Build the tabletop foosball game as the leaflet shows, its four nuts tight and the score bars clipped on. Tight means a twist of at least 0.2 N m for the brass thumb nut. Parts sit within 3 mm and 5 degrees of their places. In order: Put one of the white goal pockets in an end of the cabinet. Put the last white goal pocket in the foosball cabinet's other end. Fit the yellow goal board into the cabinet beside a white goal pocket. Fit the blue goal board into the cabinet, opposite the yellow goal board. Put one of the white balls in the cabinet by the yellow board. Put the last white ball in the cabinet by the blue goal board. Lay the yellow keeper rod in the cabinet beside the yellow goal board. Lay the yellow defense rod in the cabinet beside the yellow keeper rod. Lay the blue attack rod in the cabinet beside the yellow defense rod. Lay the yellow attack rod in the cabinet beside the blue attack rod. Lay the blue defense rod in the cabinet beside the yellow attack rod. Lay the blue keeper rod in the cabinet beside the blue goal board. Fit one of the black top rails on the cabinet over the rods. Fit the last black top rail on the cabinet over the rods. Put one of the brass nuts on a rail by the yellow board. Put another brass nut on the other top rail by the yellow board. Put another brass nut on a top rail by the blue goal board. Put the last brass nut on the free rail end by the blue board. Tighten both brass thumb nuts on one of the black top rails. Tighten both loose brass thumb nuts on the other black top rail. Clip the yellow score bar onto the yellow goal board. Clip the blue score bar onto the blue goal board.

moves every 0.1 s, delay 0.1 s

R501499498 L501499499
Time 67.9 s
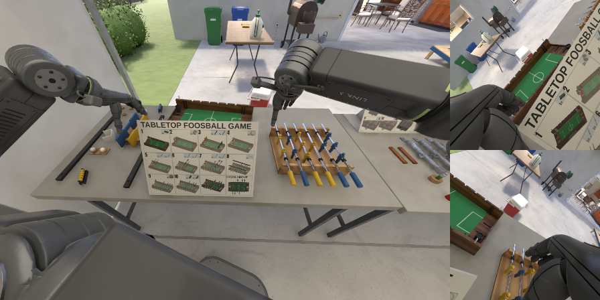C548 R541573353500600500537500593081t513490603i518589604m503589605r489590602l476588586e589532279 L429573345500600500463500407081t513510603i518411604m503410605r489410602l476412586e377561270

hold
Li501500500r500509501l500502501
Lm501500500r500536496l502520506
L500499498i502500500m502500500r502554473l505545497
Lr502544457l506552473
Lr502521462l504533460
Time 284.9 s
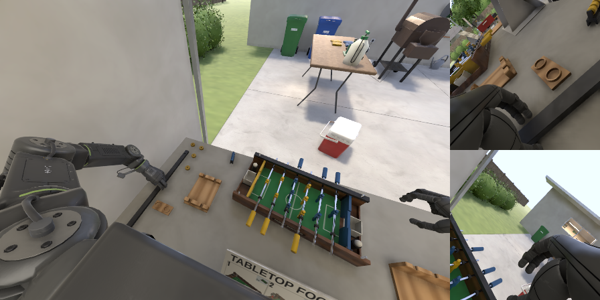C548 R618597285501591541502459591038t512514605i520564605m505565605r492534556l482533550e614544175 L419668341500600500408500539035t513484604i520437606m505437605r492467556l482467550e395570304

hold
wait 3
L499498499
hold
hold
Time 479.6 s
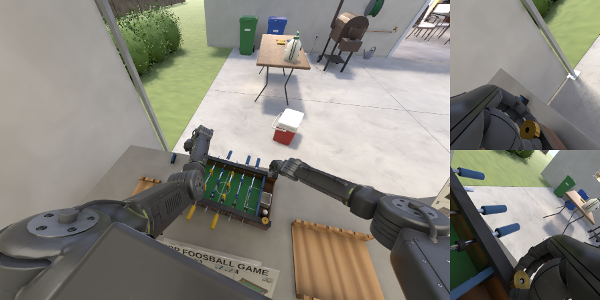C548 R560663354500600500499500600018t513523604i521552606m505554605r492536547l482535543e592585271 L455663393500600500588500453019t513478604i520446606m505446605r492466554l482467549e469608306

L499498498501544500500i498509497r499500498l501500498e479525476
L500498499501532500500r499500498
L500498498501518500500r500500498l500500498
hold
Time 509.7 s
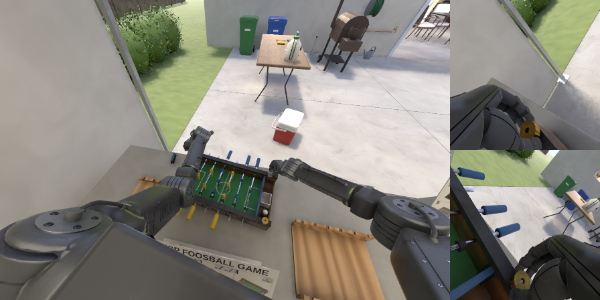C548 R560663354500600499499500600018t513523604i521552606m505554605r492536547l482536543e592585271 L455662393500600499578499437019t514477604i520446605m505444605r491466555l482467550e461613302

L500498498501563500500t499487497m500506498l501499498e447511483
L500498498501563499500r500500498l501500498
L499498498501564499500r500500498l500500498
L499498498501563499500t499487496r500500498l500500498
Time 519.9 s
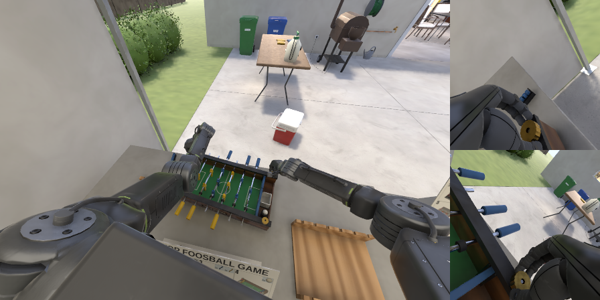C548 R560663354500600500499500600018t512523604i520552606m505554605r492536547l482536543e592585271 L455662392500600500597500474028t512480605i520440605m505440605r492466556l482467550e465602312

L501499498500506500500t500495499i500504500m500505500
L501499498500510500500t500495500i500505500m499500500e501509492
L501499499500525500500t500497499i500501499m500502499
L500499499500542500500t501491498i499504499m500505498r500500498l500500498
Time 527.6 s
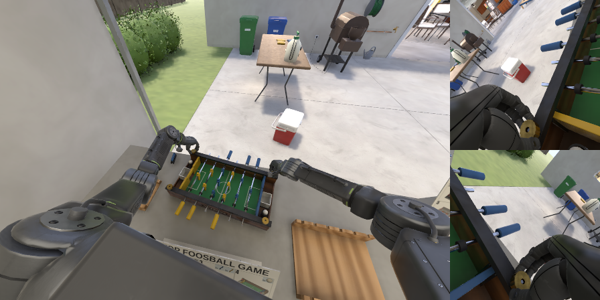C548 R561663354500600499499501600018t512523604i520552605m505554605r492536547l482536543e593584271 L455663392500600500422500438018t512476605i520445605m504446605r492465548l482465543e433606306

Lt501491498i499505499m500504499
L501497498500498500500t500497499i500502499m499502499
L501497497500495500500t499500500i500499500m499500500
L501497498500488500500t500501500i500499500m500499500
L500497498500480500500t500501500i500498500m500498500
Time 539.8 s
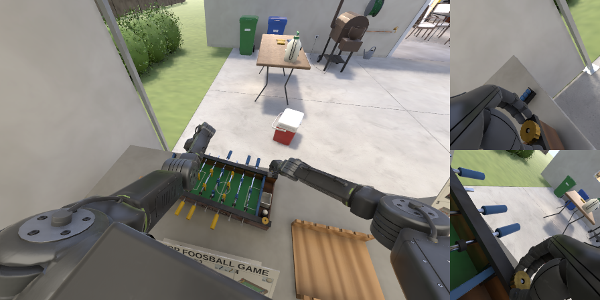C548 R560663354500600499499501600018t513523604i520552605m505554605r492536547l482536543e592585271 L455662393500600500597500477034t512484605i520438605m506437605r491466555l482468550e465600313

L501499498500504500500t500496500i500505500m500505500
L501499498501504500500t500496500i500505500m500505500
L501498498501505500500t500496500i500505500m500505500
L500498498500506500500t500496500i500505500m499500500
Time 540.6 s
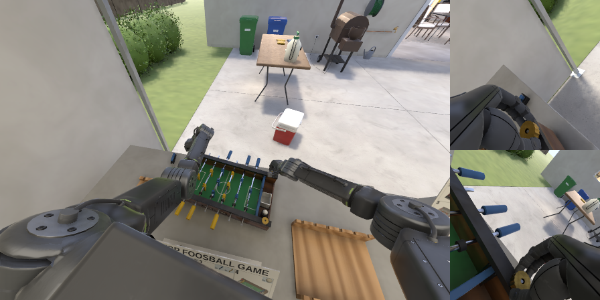C548 R560663354500600499499501600018t513523604i520552605m505554605r492536547l482536543e592585271 L455663393500600500590500457020t513477604i520445605m505443606r491466555l482468550e463606309

L499499497501560500500t500489497e464530466
L499498497501562500500t499488496i499507498l501499498
L500499497501563500500t498487496m500506498r500500498l501500498
L500499498501564500500t497487496r500500498
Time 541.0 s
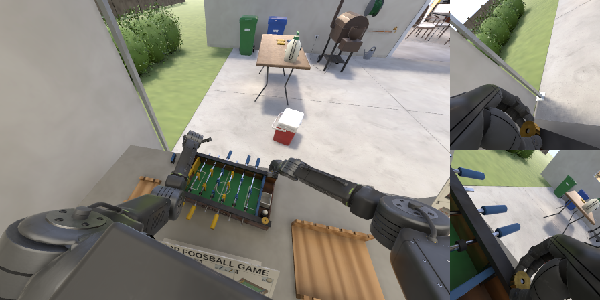C548 R560663354500600499499500600018t513523604i520552605m505554605r492536547l482536543e592585271 L455663393500600499544499410017t516476604i520446605m505445605r491466553l483467547e453617298

L500499498501564499500t496488496r500500498l500500498
L500498498500563499500
L499498498500561499500t494488496r500500498l500500498
L500499499500492500500e507501500
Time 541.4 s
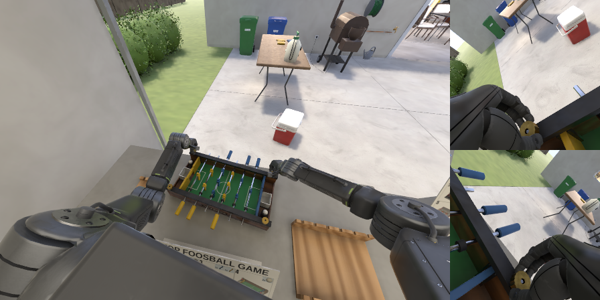C548 R561663355500600499499501600018t513523604i520552605m505554605r492536547l482536543e592585271 L456663393499600499475499403016t518475604i520446605m505445605r492467550l482467545e438616296

Lt491489496r500499498l500499499
hold
L499498499t492489497i499504499m500508497l500499499
Rt500514496
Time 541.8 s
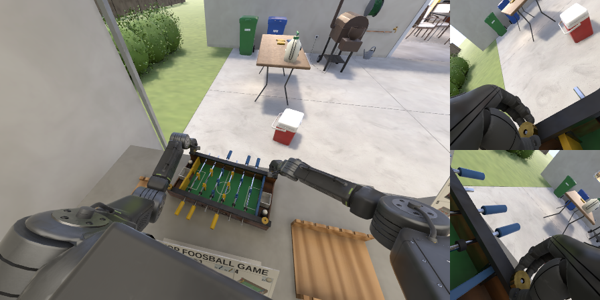C548 R560663355500600500499500600018t513523604i521552605m505554605r492536547l482536543e592585272 L455663393499600499489499401016t514475604i520448604m505444606r492466548l482466544e438616296

Lt496491498i500503500m500507498r500499499
L498498499501498500500t499497499i500501500m500502499r500499500
L498498499501495499500t500500499i500500499m500499500r500500501l500500501
L498498499501488499500t500501499i499499499m500499500r500501501
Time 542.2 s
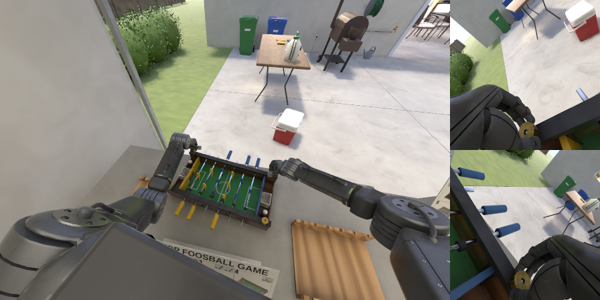C548 R560663354500600500499500600018t513523604i521552605m505554605r492536547l482536543e592585271 L456663392499600500491500400018t514476604i520448605m505443606r492465548l482466543e439617296

L498498499501480500500t500501500i499498500m500498500r500501500
L498499499500472500500t499502500i500498500m500497500
L499500499500467500500t499505500i500494500m500494500r500500501l500500501
L499501499500464500500t498509500i500490500m500494500r500501502
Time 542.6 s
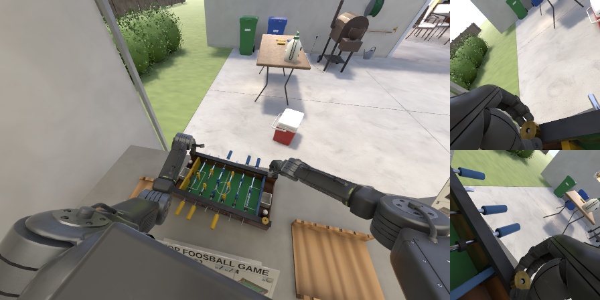C548 R561663354500600499499501600018t512523604i521552605m505554605r492536547l482536543e592585271 L455663393500600500514500401024t514479604i520444605m505441606r492466549l482466544e443618295

L500502499500465501500r500500505l500500501e521495510
L500501499500474501500t499504501r500500504l501502503
Li500499500r500500503
Lm500501499r500500502l501501503
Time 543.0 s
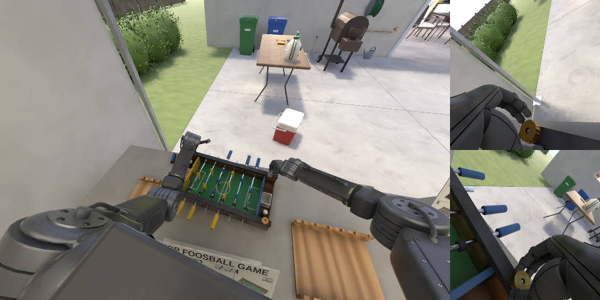C548 R560663354500600499499501600018t512523604i521552605m505554605r492536547l482536543e592585271 L454663393500600500547500412039t513486604i520435605m505435606r492466553l482467547e450617297

Lr500500502
hold
Ll500500501
Lm500502500l500500501
hold
L502499499
hold
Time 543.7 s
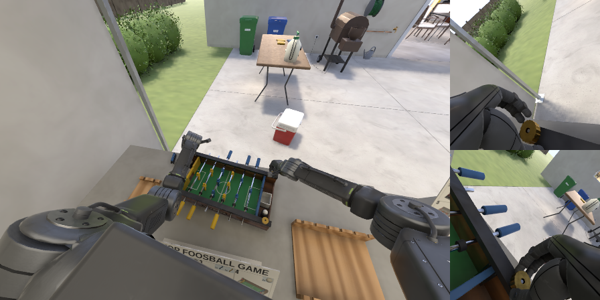C548 R561663354500600499499501600018t512523604i521552605m505554605r492536547l482536543e592585271 L455663393500600500549500413039t513486605i520435605m505434605r492466555l482468549e451617297

Lm500502499
hold
Lm499503499
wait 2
L500498498500501500500t500494500i500504501m500501500
L500497497500502500500m501500500
L500496497501503500500t500494500i500505500
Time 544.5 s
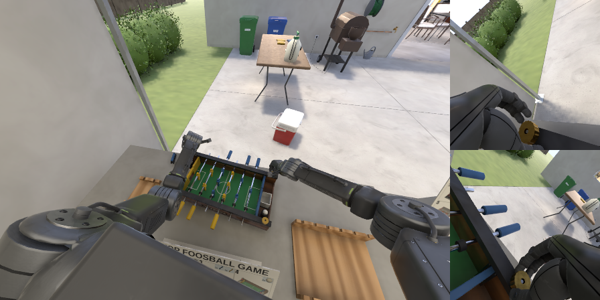C548 R560663354500600499499501600018t512523604i521552605m505554605r492536547l482536543e592585271 L455663393500600500549500413038t513485605i520436605m505434605r492466555l482468549e451617298

L501497497501504500500t500495500i500506500
L501498498500505500500t500495500i500506500
L501498498500505500500t500495500i500505500
L500498498500504500500t500495500i500506500
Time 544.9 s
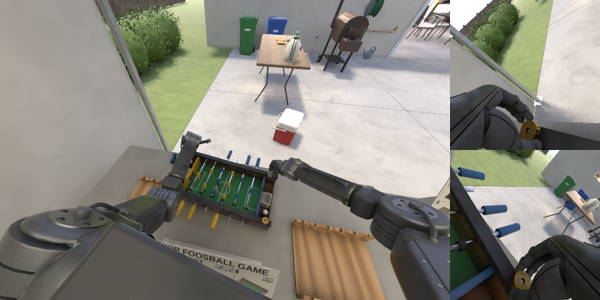C548 R561663354500600499499501600018t512523604i521552605m505554605r492536547l482536543e592585271 L455663393500600500545500411027t513478605i520443606m506434605r492466555l482468549e450617297

L500498498500504500500t500497499i500503499m499502500
L500499499t500491497i499505498m499504499r500500499l500499499
Lt501486495i498508497m499507498r500500497l500500498
Lt501490497i499507498m500504499l501500498
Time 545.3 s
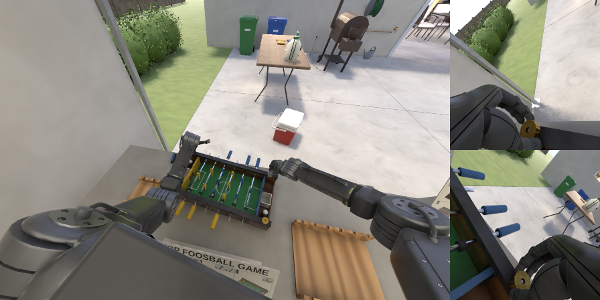C548 R560663354500600499499501600018t512523604i521552605m505554605r492536547l482536543e592585271 L455663392500600500541500409024t513477605i520444606m505436605r492466555l482467549e449618296

Ll501500498
Lt501489497i499507498m500501500r500500498l501499498
Lt501487496i498508498r500500498
L500498499500499500500t500493498i499504499r500500499l500500499
L500497499500497500500t500501500i501500500m500499500r500500501l500501501
L500497499500492500500i500499500m500498500
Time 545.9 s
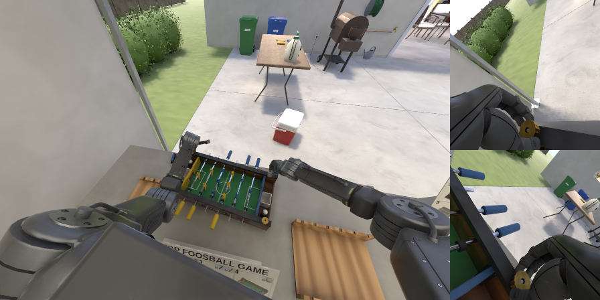C548 R560663355500600500499500600018t512523604i521552605m505554605r492536547l482536543e592585271 L455663393500600500541500409021t513476604i520445605m505441604r492466551l483467546e449618296

L500497499500484501500t500501500i500498500m500497500
L501498499500478501500t500501500i500497500m500497500
L501498499501474501500t500502500i500497500m500497500
L501499499501477500500t500508500i500493500m500494501r500500501l500500501
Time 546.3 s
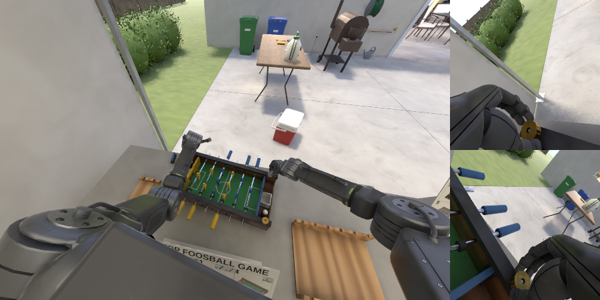C548 R561663354500600500499500600018t512523604i521552605m505554605r492536547l482536543e592585271 L455662393500600500554500416026t512479605i520443605m505438604r492466552l483468547e452617298

Lt501509500m500496501r500500502
L501499498500493500500t500506500m500499501l500500502
Lt500502500m500502501
Lr500500501
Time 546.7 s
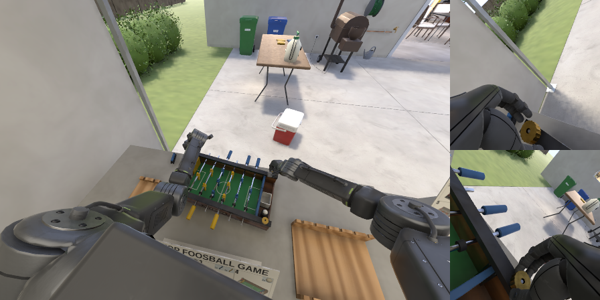C548 R560663354500600499499501600018t512523604i521552605m505554605r492536547l482536543e592585271 L455663393500600500569500428039t513487605i520436606m505433605r492467554l482468548e456615300

Lt500499500l500500501
Lt500496500i499503500m500503500
L501499499500501500500t500495500i499506500m500506500
L501499498500503500500t500495500
L501499498500504500500t500495500i500506500m500506500
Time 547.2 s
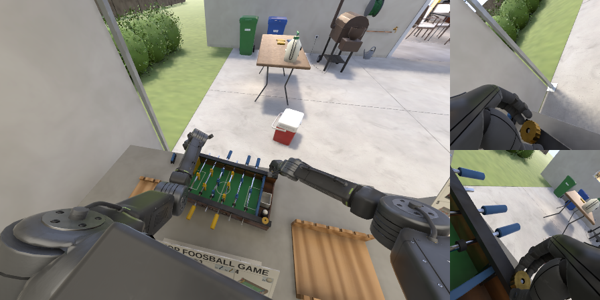C548 R560663354500600499499501600018t512523604i521552605m505554605r492536547l482536543e592585271 L455663393500600500570500428033t513484605i520438606m505438606r492467555l482468550e456615300

L500499498500505500500t500495500i500506500m500506500
L500499499500505500500t500496500i500506500m500506500
L500499499500504500500t500495500i500506500m500506500
L501499498500504500500t500499499i500502499m500502499
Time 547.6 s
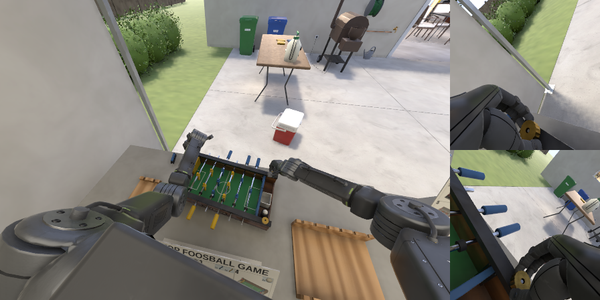C548 R560663354500600499499501600018t512523604i521552605m505554605r492536547l482536543e592585271 L455663393500600500566500425022t513479605i520445606m505444606r492467555l482468550e456615300

L501498498500504500500t500493498i500504498m500503498
Lt501487497i499506498m500506497r500500498l500499498
Rt500512497i498493498 L501498498t501485496i499509498m500508497l501500498
Rt500509498i498494499m501494498 Lr500500497l501500498
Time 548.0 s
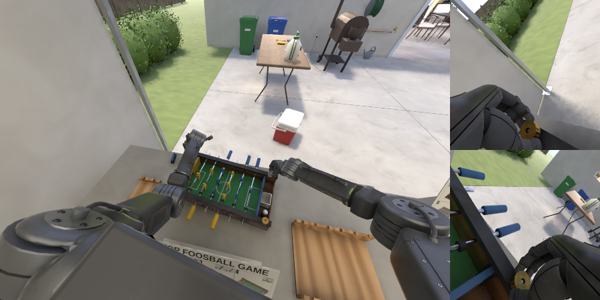C548 R561663354500600499499501600018t512523604i521552605m505554605r492536547l482536543e592585271 L455663393500600500563500422019t513477604i520445605m505445605r492467555l482467549e455616299

Rt500510497m501493497 Li499510497m500508497l501500498
Rt500512497i499493498 Lr500500498
Rt501514496i499492497 Lr500500498l500500498
Rt501515496m499492497 L501498498500501500500t502478492i497513495m500512495r500500498l500500498
L501498498500502500500t502472488i497516494m500514493r500500498
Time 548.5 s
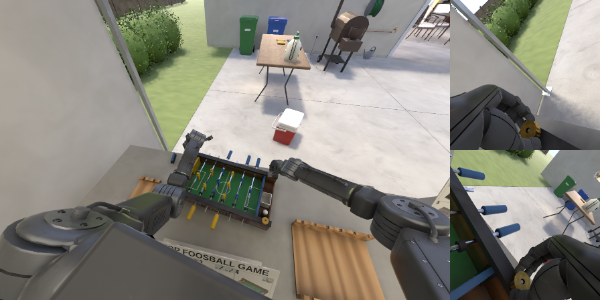C548 R561663354500600499499501600018t512522604i520552605m506554605r492536547l482536543e592584271 L455663392500600500562500422018t513477604i521446606m505446605r492467551l483467546e455616299

L501498498500503500500r500500498l500499498
L501497498501503500500
L501498499501505500500t503473489m499514494r499499499
L501498499501509500500
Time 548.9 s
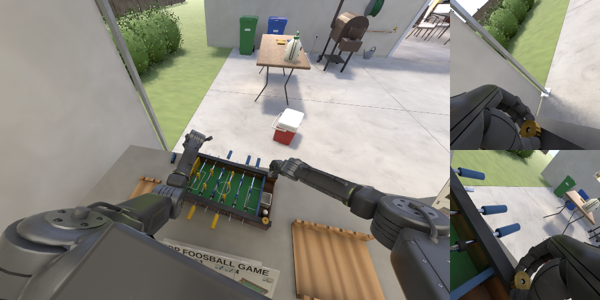C548 R561663354500600499499501600018t512523604i520552605m505554605r492536547l482536543e592585271 L455663392500600500560500420017t513476604i520446606m506446605r492467549l482466544e454616298

L501499499500513500500
L501499499500516500500r500499499l500499499
L501499499500518500500
L502499499500519500500
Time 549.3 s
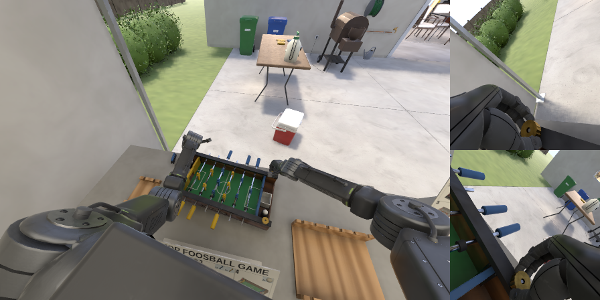C548 R561663355500600500499500600018t512523604i521552605m505554605r492536547l482536543e592585271 L455663393500600500549500413017t515476604i520446606m505447605r492466548l482466543e452617297

L502499499500520500500e482500498
L502499498500520500500
L503498498500520500500
L503498498500520500500t497472488i497517494m500510495r500499499
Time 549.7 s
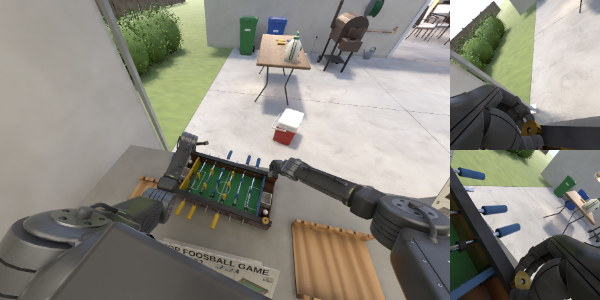C548 R561663355500600499499501600018t512523604i520552605m505554605r492536547l482536543e592585271 L455663393499600500529500404016t518476604i520446606m505448605r492465547l482465543e447618296

L503498499500520500500
L504498499501521499500t494473488m500511495
L504498499501518499500
L503498499501515499500
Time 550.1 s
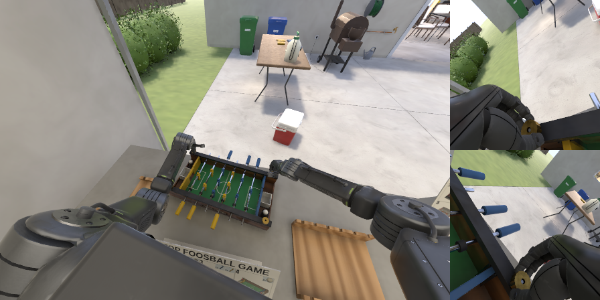C548 R561663355500600499499501600018t512523604i520552605m505554605r492536547l482536543e593585271 L455663393499600500507500400015t519475604i520446606m503449605r492464547l482465543e441617295

L503498499500511500500t492474488
L503498499500508500500
L503498499500507500500
Rt502514496m500491496 L503498499500507500500t490474488m502510495
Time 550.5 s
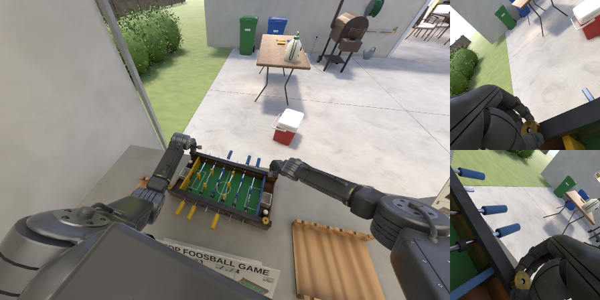C548 R561663355500600499499501600018t512523604i520552605m505554605r492536547l482536543e593585271 L455663393499600500496500400015t519475604i520446606m503449605r492464547l482465543e438617296

L502498499500508500500
L503498499500508500500
L503498498500508499500t489474488
L503498498500507499500
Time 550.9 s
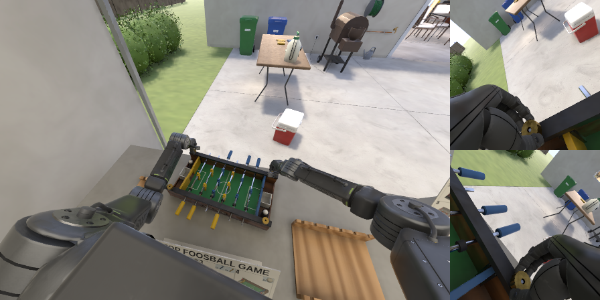C548 R561663354500600499499501600018t512523604i520552605m506554605r492536547l482536543e593585271 L455663393499600500488500401015t519475604i520446606m504449605r492464547l482465543e437616296

L501499498500498500500
Lt491473488i499513495
hold
hold
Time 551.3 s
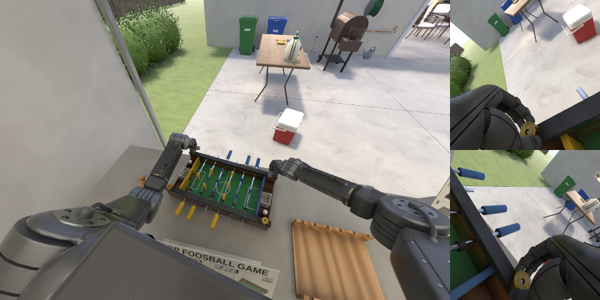C548 R560663355500600500499500600018t513523604i521552605m506554605r492536547l482536543e592585271 L455663393500600501489500401016t515476604i520448605m505447605r492464547l482465543e436616296

hold
R501499498500501500500t502518494i498491497m499490496
R501499498500502500500t504526489i497486495m499486493
R501499498500503500500t504528488m499485493
R500499498500504500500i497485495
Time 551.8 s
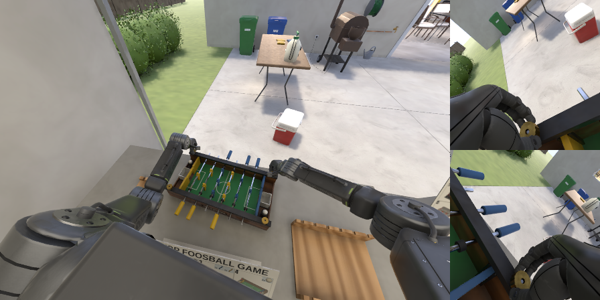C548 R560663354499600499500501600017t513524604i521552605m506554605r492536547l482536543e592585271 L455663393500600501490501401015t515476604i521449605m505446605r492464547l482465543e436616296

R501499498500508500500
R501499498500511500500i497485494
R501499499500515500500
R501499499500517499500
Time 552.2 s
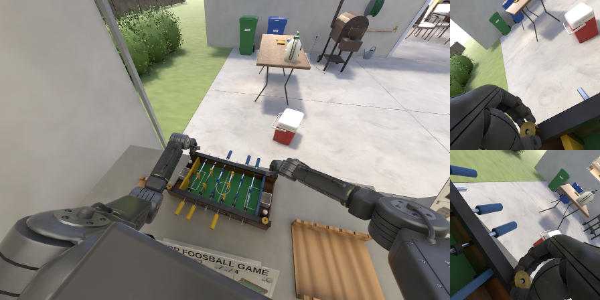C548 R560663354499600499507501600017t512524604i521551606m507555605r492536547l482536543e591586271 L455663393500600501490501401015t515476604i521449605m505446605r492464547l482465543e436616296

R501499499500519499500
R501499498500520499500 Lt491474488i497512495
R501499498501520500500t508528488m497483492
R501499498501520500500
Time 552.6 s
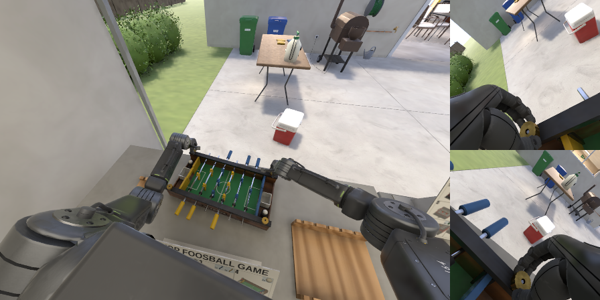C548 R560663354500600499529501596016t509524604i522550605m507555605r492536547l482536543e589588272 L455663393500600501490501401016t514476604i521449605m506446605r492464547l482465543e436616296

R501499498500520500500
R501499499500520500500e486503507
R501499499500520499500t511527488
R501499499500520499500
